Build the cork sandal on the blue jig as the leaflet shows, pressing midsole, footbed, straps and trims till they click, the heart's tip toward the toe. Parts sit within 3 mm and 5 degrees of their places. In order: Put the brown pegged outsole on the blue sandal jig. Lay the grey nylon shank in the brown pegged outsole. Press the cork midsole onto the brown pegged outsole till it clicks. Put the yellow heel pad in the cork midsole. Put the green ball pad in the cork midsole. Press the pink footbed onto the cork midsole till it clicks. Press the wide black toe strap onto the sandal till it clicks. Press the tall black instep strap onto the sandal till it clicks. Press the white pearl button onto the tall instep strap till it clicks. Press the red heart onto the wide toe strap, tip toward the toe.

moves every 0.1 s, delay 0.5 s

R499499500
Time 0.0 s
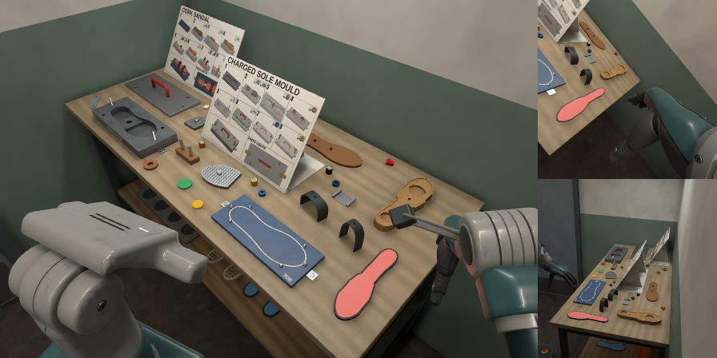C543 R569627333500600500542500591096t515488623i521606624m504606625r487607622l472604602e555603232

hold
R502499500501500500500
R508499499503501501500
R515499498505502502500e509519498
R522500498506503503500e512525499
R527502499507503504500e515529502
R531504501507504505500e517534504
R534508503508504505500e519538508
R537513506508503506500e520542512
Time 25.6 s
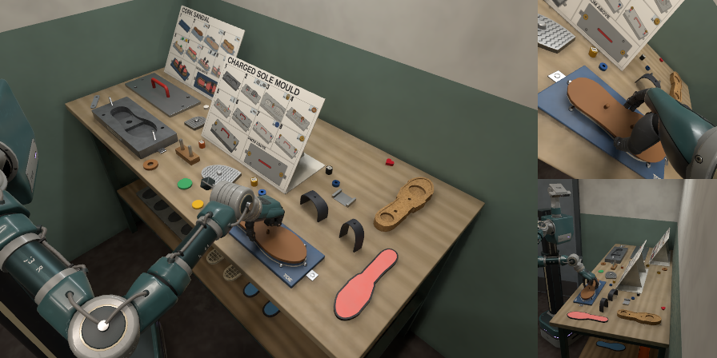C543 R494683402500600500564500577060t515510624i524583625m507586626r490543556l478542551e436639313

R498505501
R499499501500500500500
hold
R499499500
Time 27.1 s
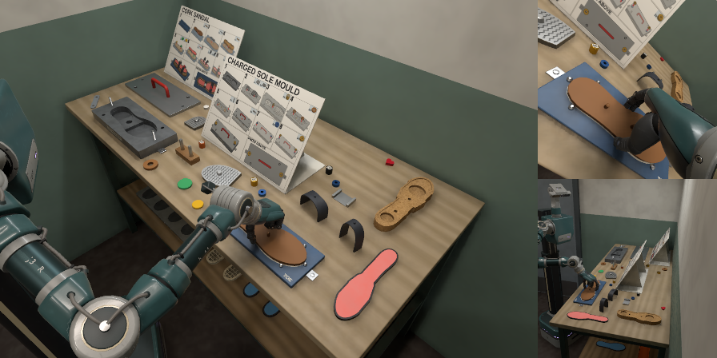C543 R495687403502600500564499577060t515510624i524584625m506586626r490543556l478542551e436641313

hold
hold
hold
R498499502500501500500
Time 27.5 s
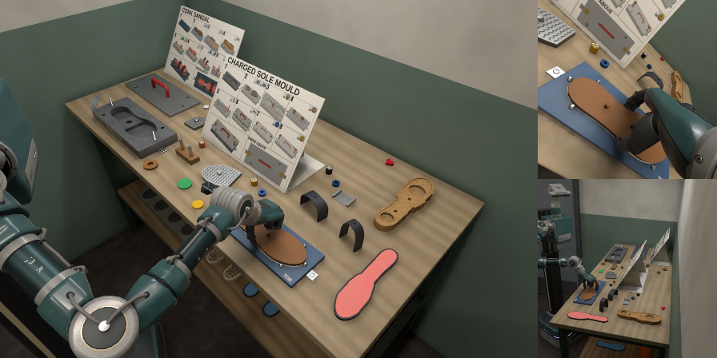C543 R495687403502600500564499577060t515510624i524584625m506586626r490543556l478542551e436641313

R497499502500502500500
hold
R498499502t502528495i499486498m500486497
Rt501509500i500495500m500495500
R498498502t500499500i500501500m500501500
Rt500499500i500501500
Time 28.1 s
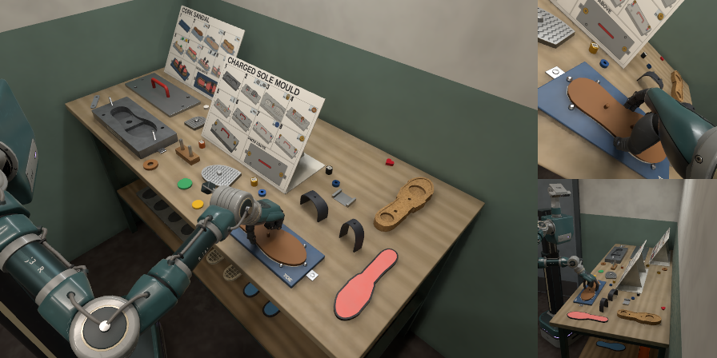C543 R495687403502600500565499576060t515510624i524583625m507586626r490543556l478542551e436641313

R498495500t501499500i500502500m500502500
R499485500t501499500i500502500m500502500
R498472501t500494500i500506500m500505500r500499501l500499501
R493461508499496500500t500490500i500510500m500510500r500499502l500500503
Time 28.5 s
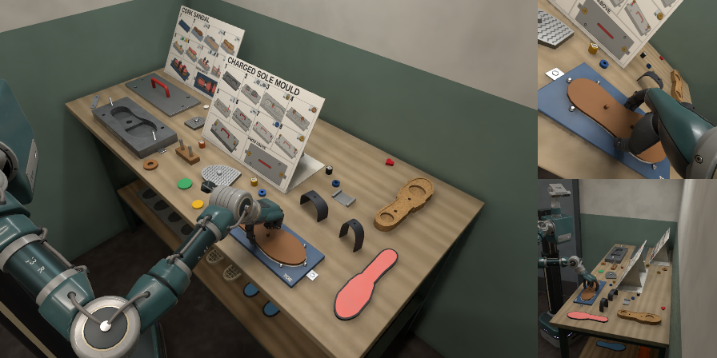C543 R495687403502600500565499576062t515509624i524584625m507587626r490543556l478542551e436641313

R485456515499492500500m500508499r500498506l500499503
R475462525500486500500t500496500i500504500m500503499r500499504l501498506
R468473532500482501500m500498500r500499507l501499503
R465483535500480501500t500501500m500498500r500499505l500500503
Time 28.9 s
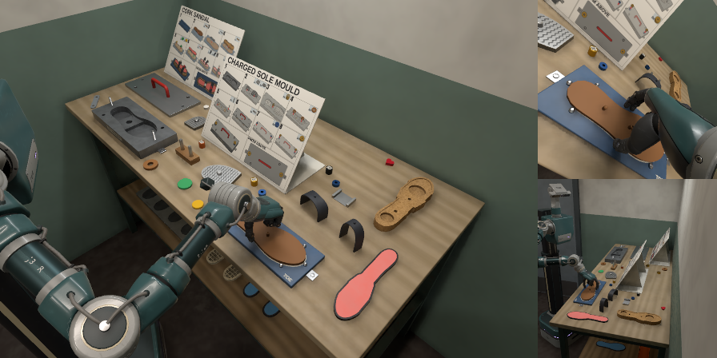C543 R494683403502600500565499576066t515507624i524587625m507589626r490543556l478542551e436640313

R465487536500480500500r500499503l500500502
R464489536500479500500r500500502
R464488536500479501500r500500501e512498523
R465488535499480501500l501500501
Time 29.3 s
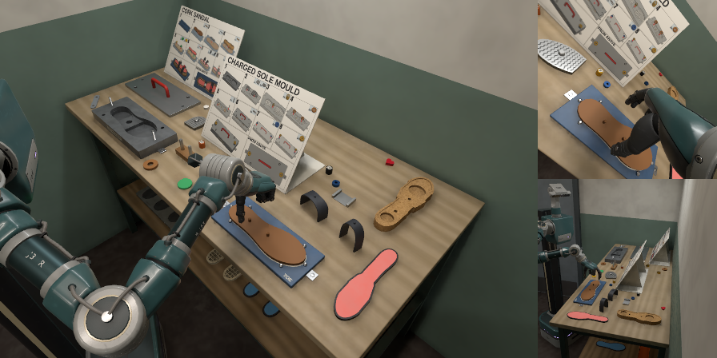C543 R487668410502600500554499584084t515497624i524596626m507597625r490541561l478540556e440636315

R467489533499482500500
R473491527500485500500l501499501
R480494519500489501500
R489497509500494501500
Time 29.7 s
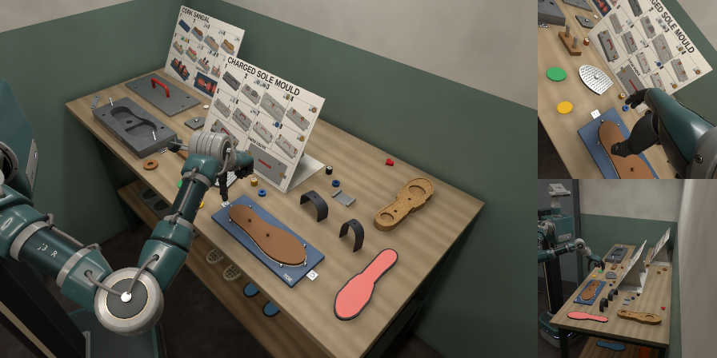C543 R473662424502600500528499596082t515498624i524596626m507595625r490540566l478540558e444636323

hold
R499499501
R499499501
hold
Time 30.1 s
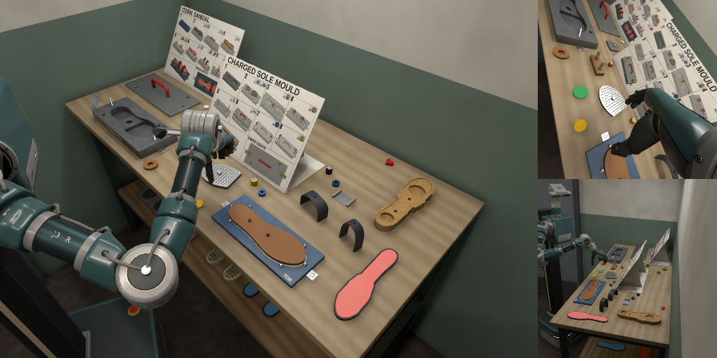C543 R462659435501600500506500600082t515498624i524596626m507595625r490540566l479540559e448635334

hold
R499500501
hold
hold
R498500501
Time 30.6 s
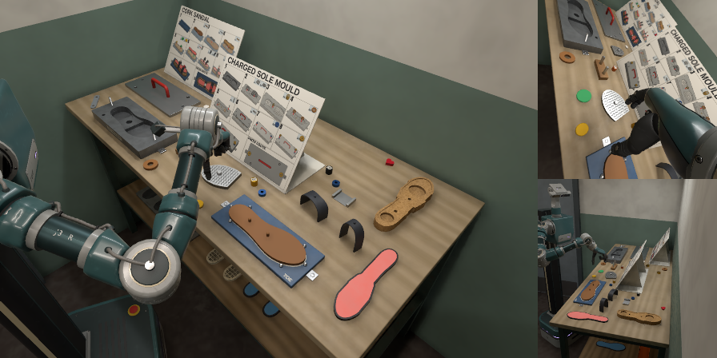C543 R459658437501600500501500600082t515498624i524596626m507595625r490540566l479539560e449635337

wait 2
Rm500499500
Rt500497500i498503500m499486498
Rt500494500i495507500m498461482
Rt500491499i493508499m499455463
Rt500493498i493506498m501466458
Rt500496499i496503499m501486472
Rm501496488
Rm500499494
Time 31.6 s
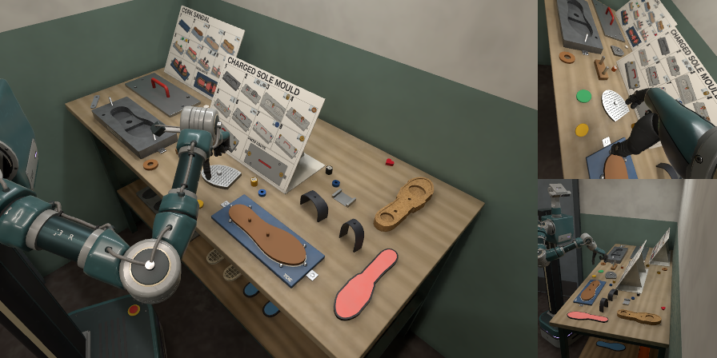C543 R459658437501600500501500600082t515498624i523597626m506591625r490540566l479539560e449635337

Rm500500495
hold
B501500502
B502502508
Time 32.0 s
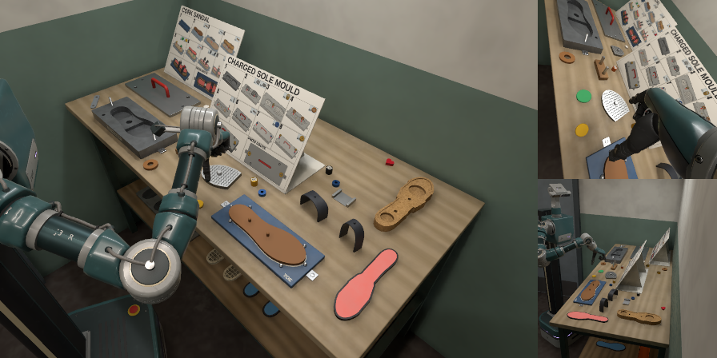C543 R459658437501600500501500600070t515489623i515604624m506544582r490540566l479539560e449635337

B504504518
B506507529
B509509539
B511511547
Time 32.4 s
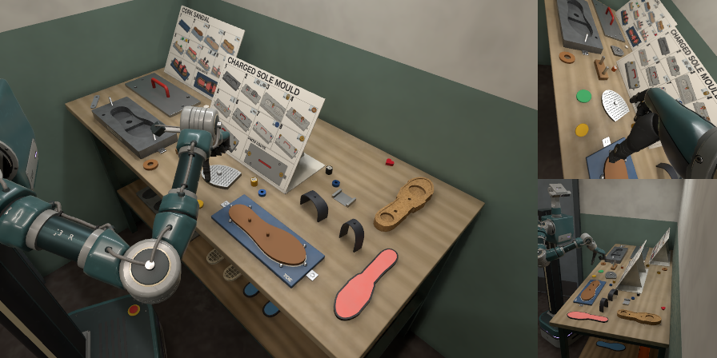C543 R459658437501600500501500600072t515488623i515606624m506543575r490540566l479539560e449635337

B513513555
B514515563
B515517570
B516518575
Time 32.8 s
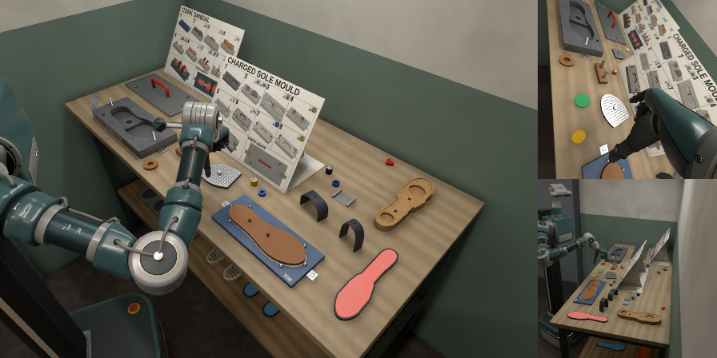C543 R458658444501600500496500600072t515488623i515606624m506543574r490540566l479539560e452635343

B518519580
B519520583
B519521586
B519521587
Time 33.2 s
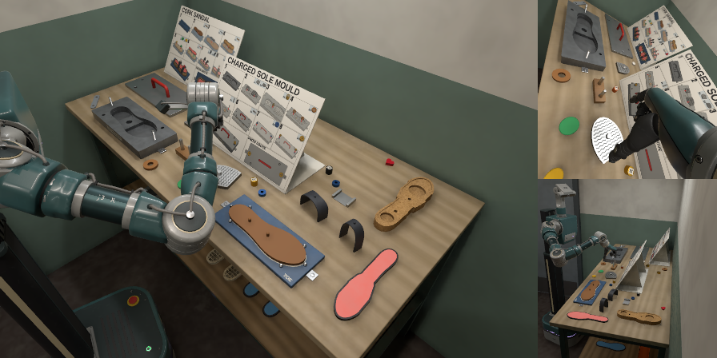C543 R453658464501600500484500599072t515488623i515606624m506543574r490540566l479539560e461635367

B518521587
B518521585
B518521583
B518519580
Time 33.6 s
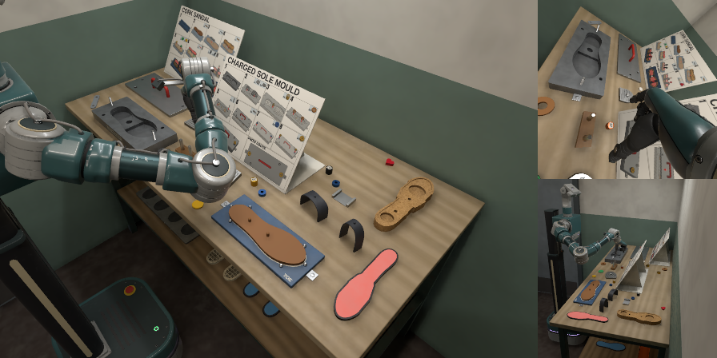C543 R435658499501600500460500592072t515488623i515606624m506543574r490540566l479539560e467635404

B517518576
B515517570
B514515563
B512513555
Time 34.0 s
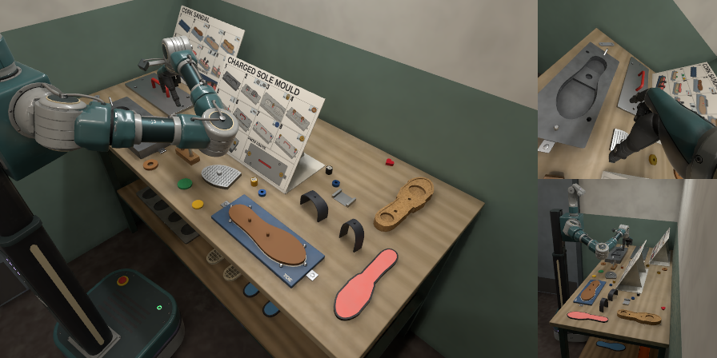C543 R410658530501600500439500579072t515488623i515606624m506543574r490540566l479539560e464635444

B511511547
B509509538
B507506529
B504504519
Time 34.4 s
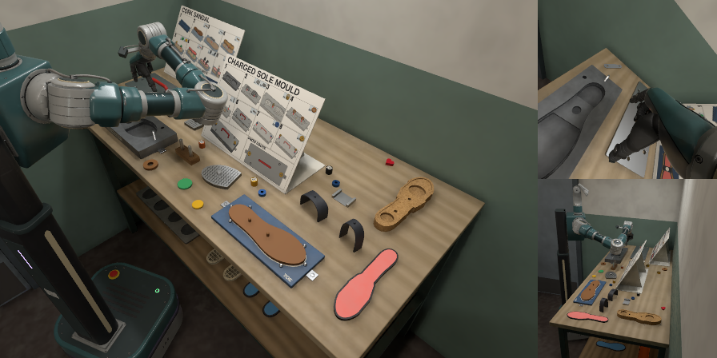C543 R382658551501600500423500564072t515488623i515606624m506543574r490540566l479539560e453635479

B502502509
hold
hold
hold
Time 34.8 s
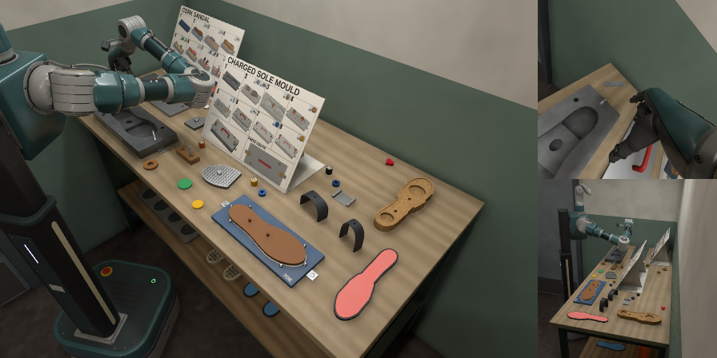C543 R361658560501600500415500553072t515488623i515606624m506543574r490540566l479539560e442635499

hold
R490502503500496500500t500501500i500497501
R482504506500491500500t500503501i500491503
R471507509500486500500t500516504i500479504m500500498r500500498l500500498
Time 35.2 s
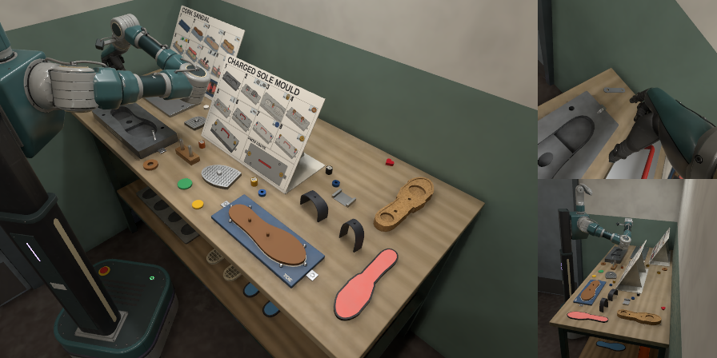C543 R356658562501600500413500550072t515488623i515606624m506543574r490540566l479539560e439635504

R465509512500483500500t500508501i500493501m500501500r499500500l500501500
R461511514500481500500t500510500i500494498m500500501r500500501l500500501
R460511514500481500500t500505498i500497493m500500501r500500501l500500501
R460511513500481500500t500506495i500492489
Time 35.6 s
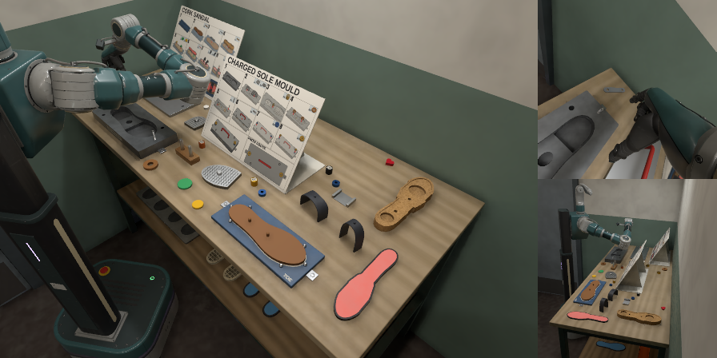C543 R355658563500600500413500548071t515488623i515605624m506543574r490540566l479539560e438635505

R460511514501480500500t500508490i500495490
R460515514501480500500t501511483i501493487
R461520513500481501500t501510486i501489491
R468533510500485500500t501511492
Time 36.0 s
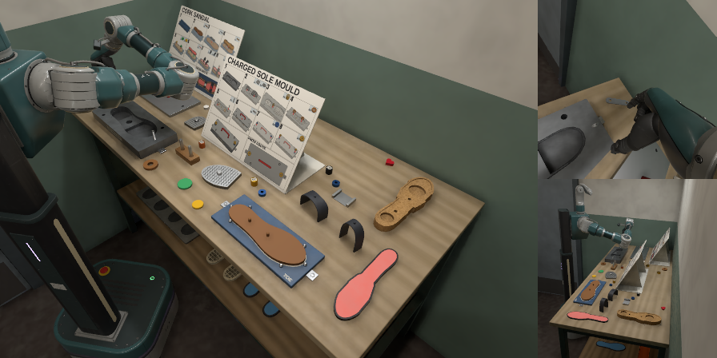C543 R342662568501600500404501527053t515500625i515591626m506544574r490540566l479539559e426637513

R477545507500489500500t499504500i500497499m500500499r500500499l500500499
R489548503501494500500t500502499i500498500m501500500l501500500
R496541501t500501498i500497499m501500500e490514496
R500527499t501508497i502490497m500500498r500501498l500500498
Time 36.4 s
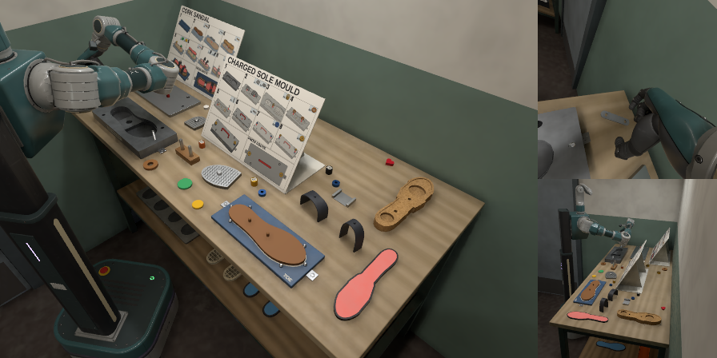C543 R326667573500600500400500500036t516511615i516581613m506544574r490540566l479539560e408637522

R499514499t501502499i500500501m499500500r500500501l500500501
R499505499t500504499i500497499m499500499r500500499l500500499
R499502499t500498501i499505502m500500501r500500501l500500501
Rt500498501m500500501
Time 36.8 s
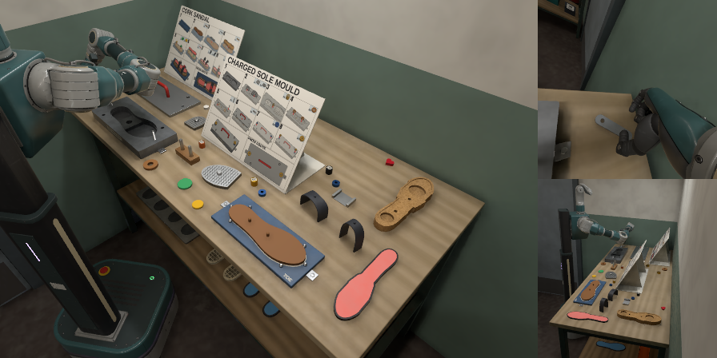C543 R316683577500600499401500483024t516520608i516573608m506544574r490540566l479539559e393642524

hold
Ri500501500
hold
hold
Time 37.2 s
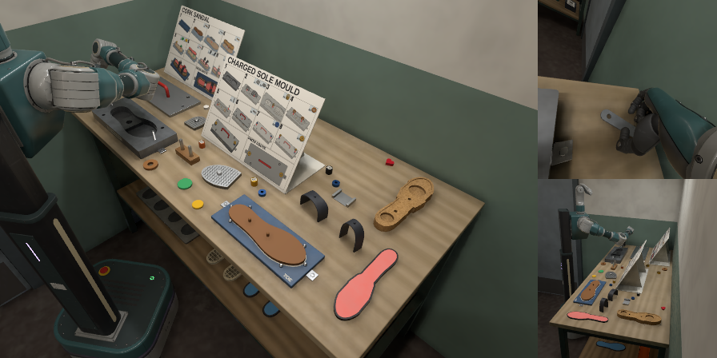C543 R316691577500600500401500483017t517524605i517569607m506543573r490540566l479539559e393644523

hold
R500499499
hold
hold
R500500499
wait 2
R500500500
R501502501
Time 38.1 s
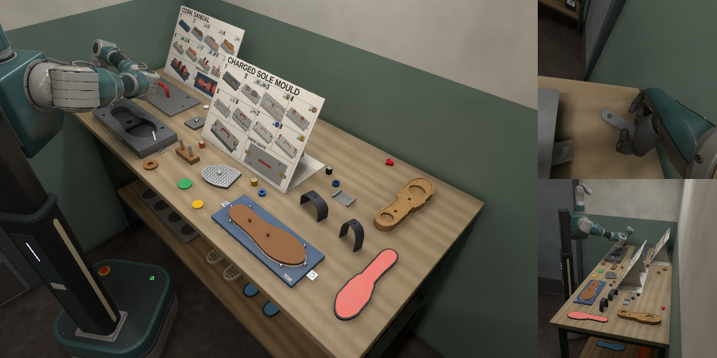C543 R316691577500600500401500483020t517522606i517571608m506543574r490540566l478539559e393644523

R502504501
R501505500
R500505500
R499506499
R499506499
R499506499
R499506499
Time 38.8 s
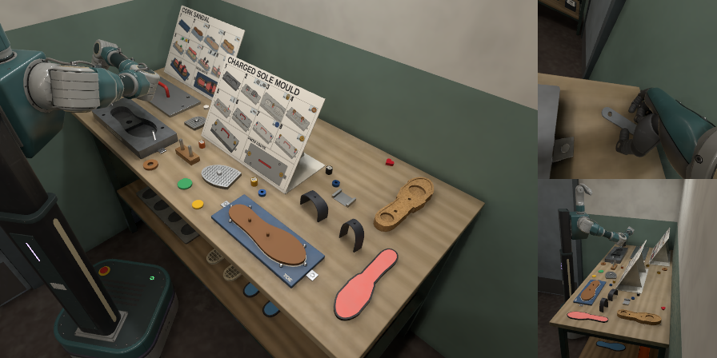C543 R317692577500600500401500483020t517522606i517571608m506543574r490540566l478539559e393645523

R500499499
R500499499
hold
hold
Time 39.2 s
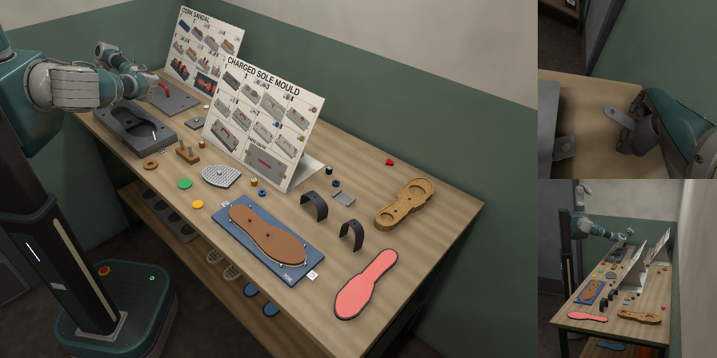C543 R317695578500600500401500483020t517522606i517571608m506543574r490540566l478539559e392646522

hold
hold
Rt500502500i500498501
Rt500505500i500495500
